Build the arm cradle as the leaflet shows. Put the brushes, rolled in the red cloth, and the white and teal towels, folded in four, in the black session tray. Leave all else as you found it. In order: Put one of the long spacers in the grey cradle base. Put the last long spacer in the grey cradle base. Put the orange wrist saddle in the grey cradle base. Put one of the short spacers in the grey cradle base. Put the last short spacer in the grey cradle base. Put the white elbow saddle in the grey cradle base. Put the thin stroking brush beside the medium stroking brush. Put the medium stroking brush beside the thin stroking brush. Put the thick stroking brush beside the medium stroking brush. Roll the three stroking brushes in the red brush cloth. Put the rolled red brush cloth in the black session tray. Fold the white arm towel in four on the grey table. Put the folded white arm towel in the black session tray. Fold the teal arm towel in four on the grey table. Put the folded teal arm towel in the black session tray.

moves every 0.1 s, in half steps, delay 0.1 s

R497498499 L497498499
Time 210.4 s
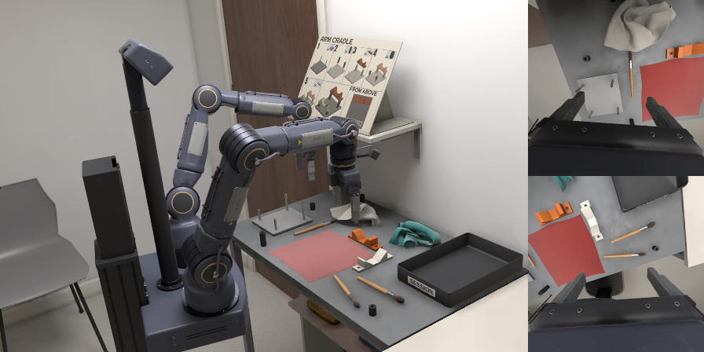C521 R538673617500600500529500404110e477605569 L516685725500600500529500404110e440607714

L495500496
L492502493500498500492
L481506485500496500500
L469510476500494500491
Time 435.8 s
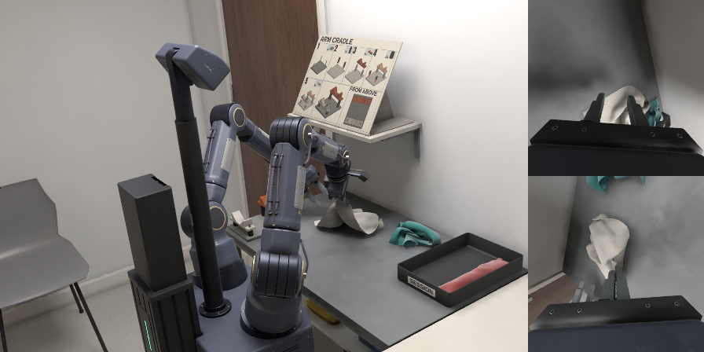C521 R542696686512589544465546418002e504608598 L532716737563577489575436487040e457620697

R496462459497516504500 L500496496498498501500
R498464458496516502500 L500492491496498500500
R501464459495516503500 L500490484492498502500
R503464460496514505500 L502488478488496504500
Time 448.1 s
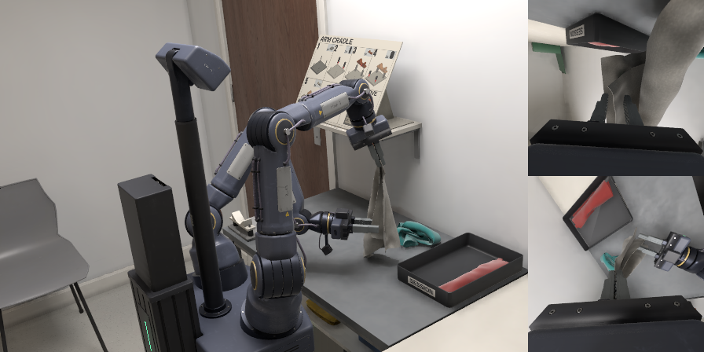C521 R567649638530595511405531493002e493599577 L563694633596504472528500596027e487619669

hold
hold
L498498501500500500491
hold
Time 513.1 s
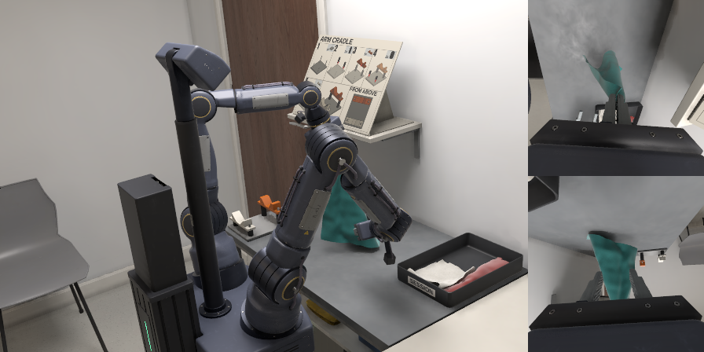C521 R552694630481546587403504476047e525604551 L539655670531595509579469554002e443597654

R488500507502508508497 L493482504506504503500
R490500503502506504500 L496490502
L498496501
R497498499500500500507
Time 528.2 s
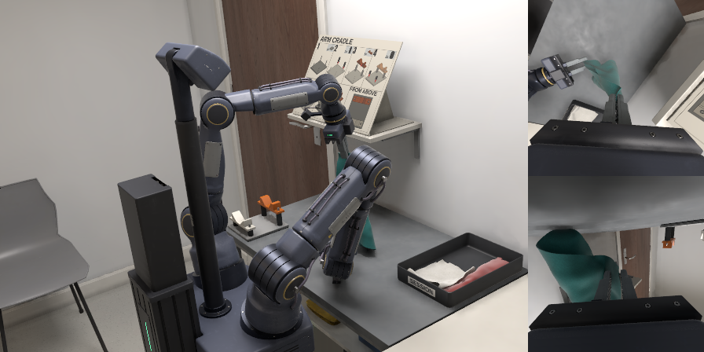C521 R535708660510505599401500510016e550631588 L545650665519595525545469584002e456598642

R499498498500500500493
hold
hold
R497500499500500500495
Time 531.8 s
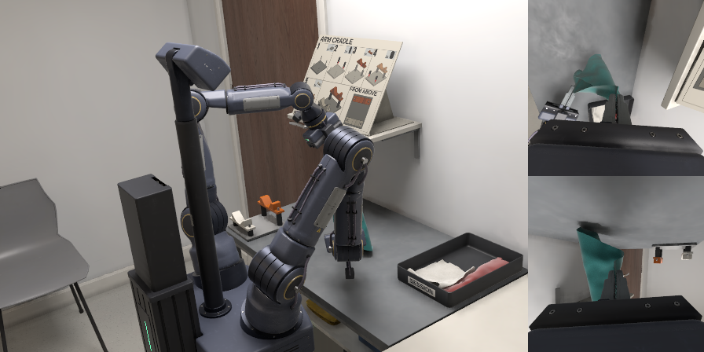C521 R538703645504533594401513499002e534609564 L541652669546588513577453543002e434597658

R509482479485494492500 L490500507505530493500
R512482480485496492500 L490500507504532491500
R510482481483496493500 L489502506504532491500
R513480482483494493500 L490502507504534491500
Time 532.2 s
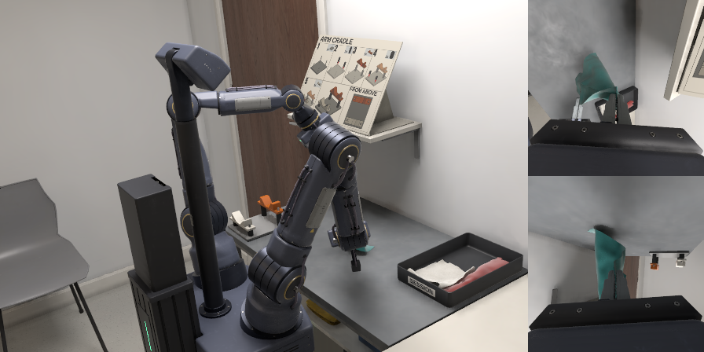C521 R540700640502544590402518494002e525604553 L539652671553584504582447522002e429599662

R512482484485494492500 L490500507504534491500
R515482485485496492500 L491500509504534491500
R513480486483496493500 L493502508504534491500
R516478487483494493500 L492502507504534491500
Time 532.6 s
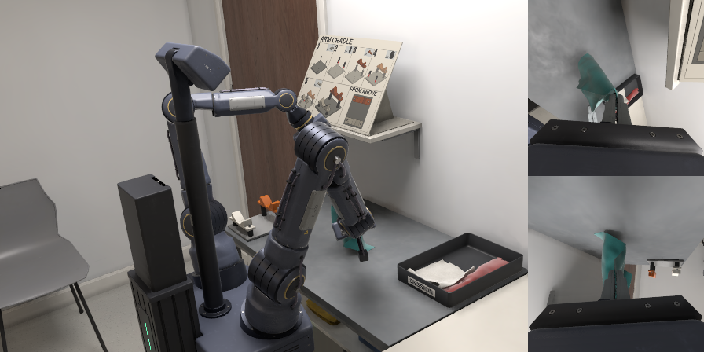C521 R544696637502555584403522488002e517602546 L537653673559581492581441499002e426600664

R517478486483494493500 L490502507506534490500
R516476487483494493500 L491502509510530485500
R515474490483494493500 L491504509514526479500
R515472490483496493500 L493502508514524476500
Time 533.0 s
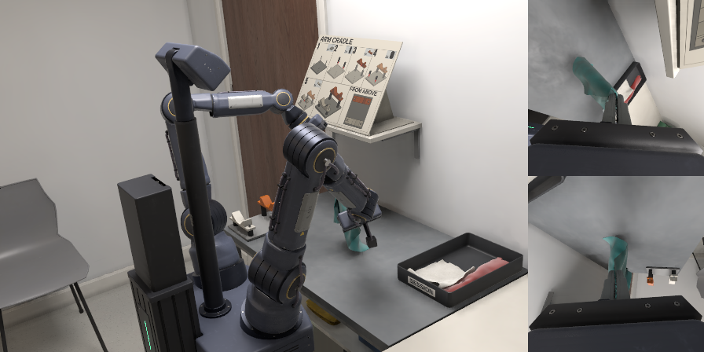C521 R548691634501565576405525480002e512600542 L536653675563575482571434476002e423600666

R515472490483496493500 L493502508513522477500
R513472491483494493500 L493502508513522477500
R512472493483494493500 L491500509514524476500
R511472494484496491500 L491500509514524476500
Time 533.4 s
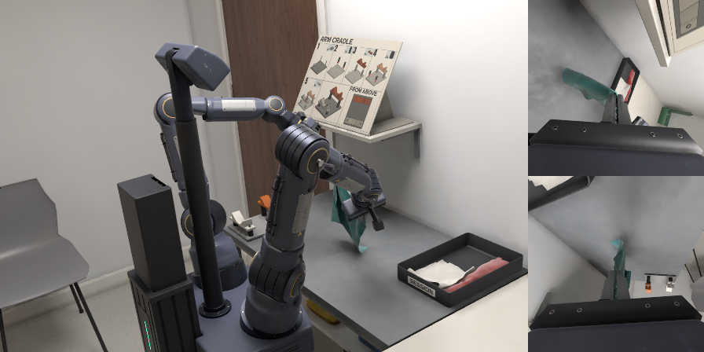C521 R551684633502574567407527473002e509600540 L535654677572565477553426458002e419601667

R509472495485496492500 L493502508513522477500
R509470495485496492500 L492502507512522480500
R510472497485496492500 L492502507512522480500
R508470498486496494500 L493502508514520479500
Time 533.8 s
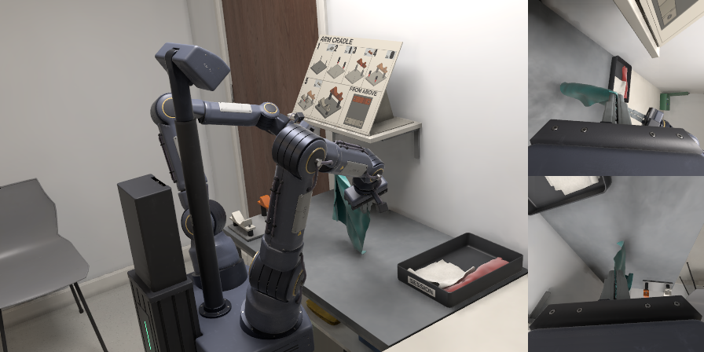C521 R554678632505581558410529467002e508600540 L533655679577556470533424444002e419601667

R509468500486494494500 L495502507514520479500
R509468500486494494500 L495500507512520480500
R508470502486496496500 L495500507510520481500
R506470503488496495500 L495500507511518483500
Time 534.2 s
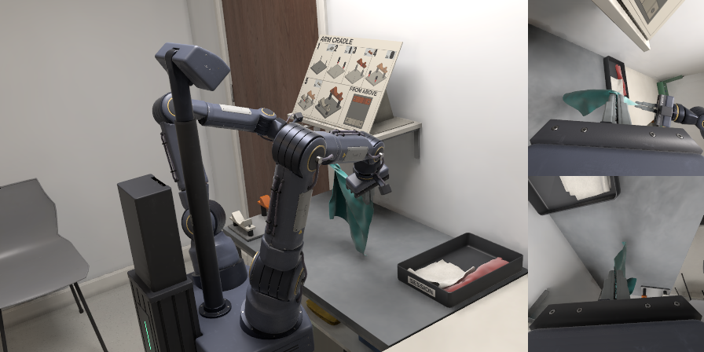C521 R556672632506587548412528461002e509599543 L532655681580546462512426434002e422601666

R506472503488496495500 L494502506511516483500
R506474503488496495500 L494502506509516484500
R506478503488496495500 L494502506509516486500
R506478503490498494500 L496502505509514486500
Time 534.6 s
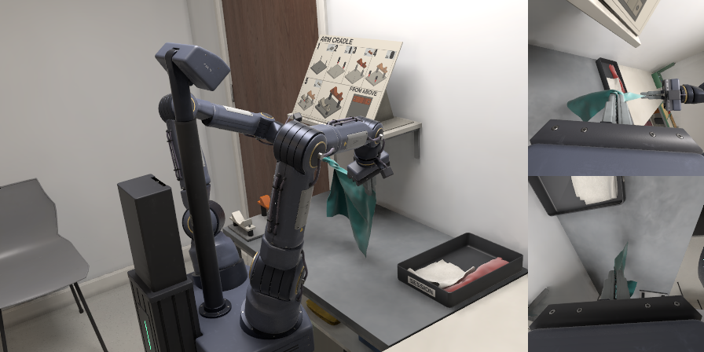C521 R558666633508591541415528456002e509599546 L531656683580539455494431428002e428600666

R502478504491498496500 L496502505509512486500e533498498
R501480502491496496500 L496500505509512486500
R504482503492496498500 L499498503508512489500
R502482504494498497500 L497498504506510490500
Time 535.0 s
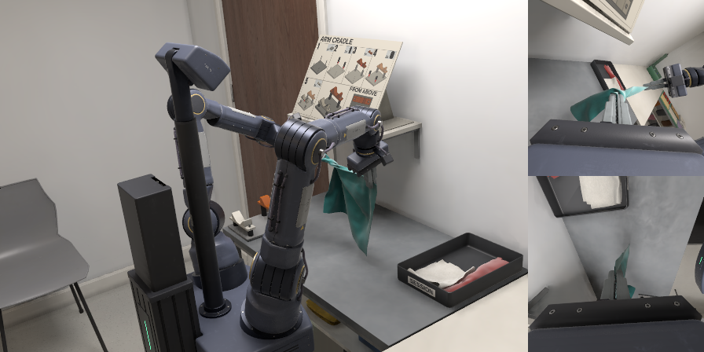C521 R559662634511593534417527452002e510599550 L531657684580534450480437425002e435600666

R502486504494498497500 L496500502504508491500
R499488503 L496500500503508494500
R500488504496498497500 L498500501503508494500
R499490503 L498500501503506494500
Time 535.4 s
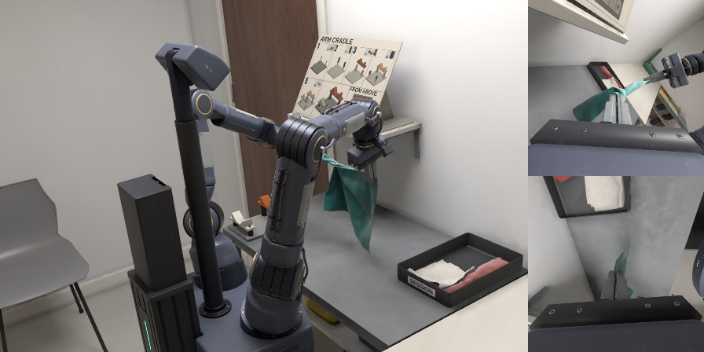C521 R560659635512595531417526450002e510599551 L531657685578532446472440425002e437600667

R498492501497500499500 L498502501503504496500
R497494499497500499500
R500496500
L499498498502500499500
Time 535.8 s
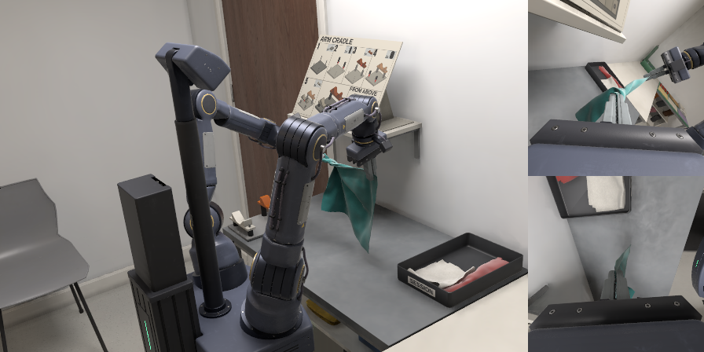C521 R559657636512595528418526449002e510599553 L531657685577530444468443425002e440600667

hold
hold
L496498497
hold
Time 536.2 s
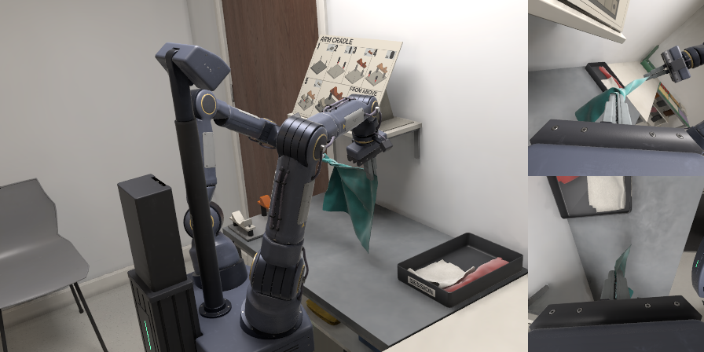C521 R560657636513595528418526449002e510599553 L531657685577530445468443424002e440600667

hold
L499498498
hold
hold
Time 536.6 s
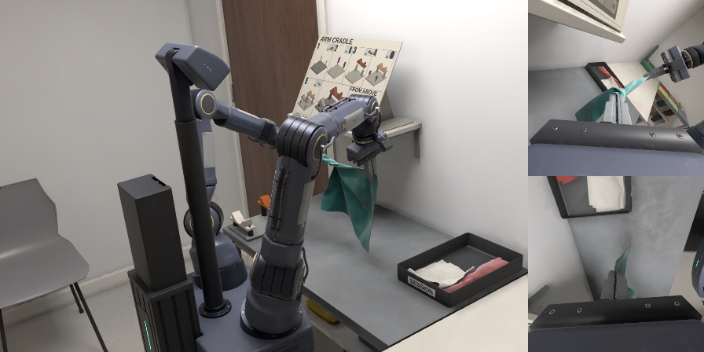C521 R560657636513595528418526449002e510599553 L531657685577530445468443424002e439600667

hold
hold
hold
hold
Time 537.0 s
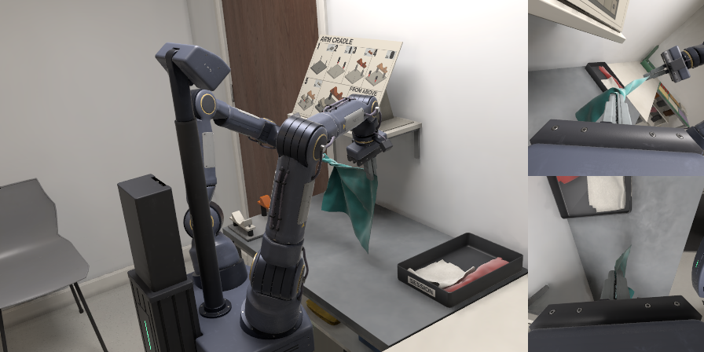C521 R560657636513595528418526449002e510599553 L531657685577530445468443424002e439600667

hold
hold
hold
L499500498498500501500
L499502498496500502500
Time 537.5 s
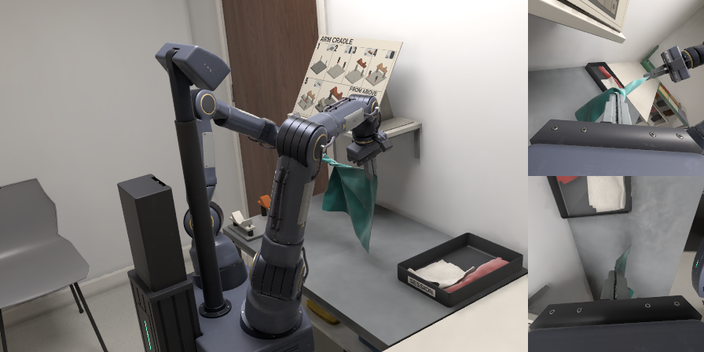C521 R560657636513595528418526449002e510599553 L531657685577530444468443424002e440600667

R499496498 L499504498495498503500
L498508496491498505500
L498510496488498507500
R497498499 L499512494486496508500
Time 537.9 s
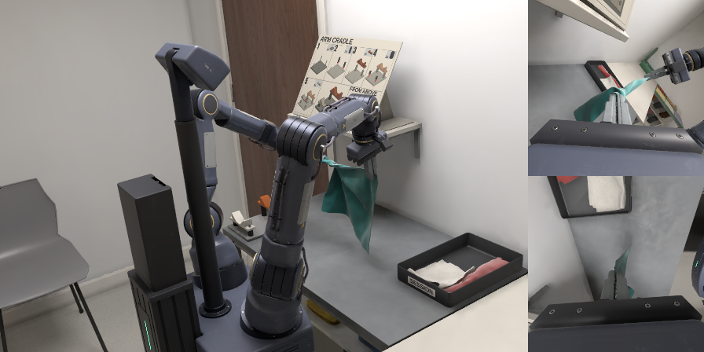C521 R560657636513595528418526449002e510599553 L531659685577530443472437428002e442600668

R497496499 L498514492483494511500
L500518491480494513500
R499494498 L501522493475494516500
R500494500 L501524493473494517500
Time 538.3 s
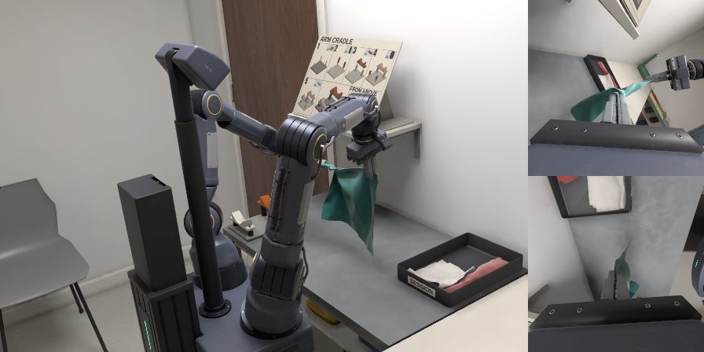C521 R560656636513595528418526449002e510599553 L531663684577528442482424438002e445601668

R499494498 L502526492474494519500
R498496496501498502500 L503528489472492520500
R496496497 L503526489471492518500
R497494499 L502526487471494518500
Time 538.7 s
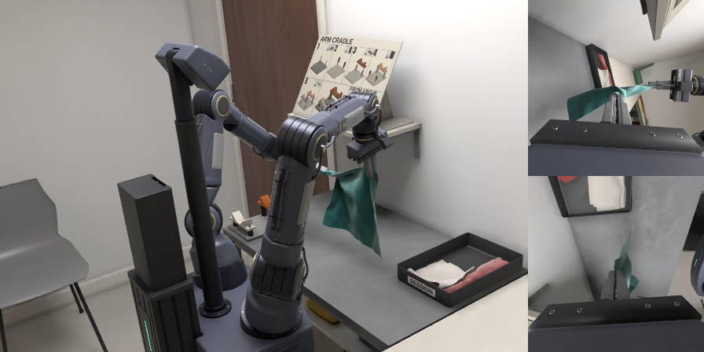C521 R560655636511595529418525448002e510599553 L532669682576527441497410456002e451602670

R497494499 L502524487472494520500e533508503
R499494498 L502522487472494520500e530508500
R499494498502500499500 L506522486472494520500e528508501
R499494498 L505522484472494520500e526508502
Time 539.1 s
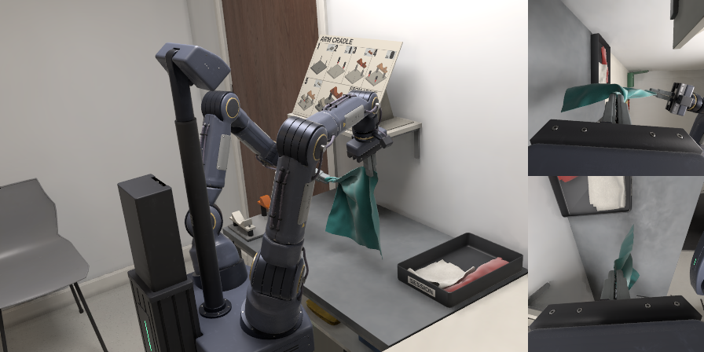C521 R560654636512595529418526449002e510599553 L533675679575525439513404476002e457604670

R499494498 L505520484474494519500
R499494498 L505522484474494519500
L505522484473494521500
R497496499 L504522482473494521500
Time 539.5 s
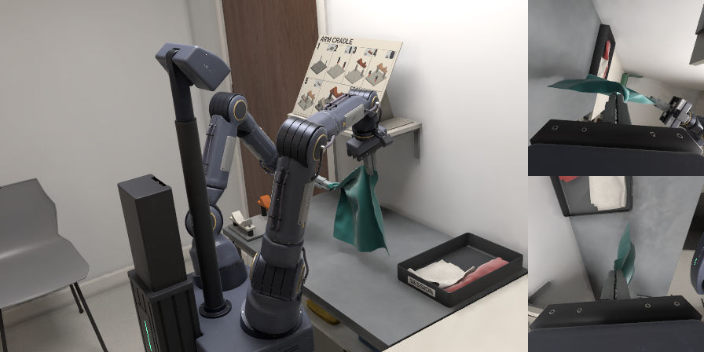C521 R560654636512595529418526449002e510599553 L534680676574523437528404497002e463606671

R497494499 L503520480473494521500
R497494499 L503518480472494520500
R497494499501500502500 L506516481474494519500
R499494498 L507518480473494521500
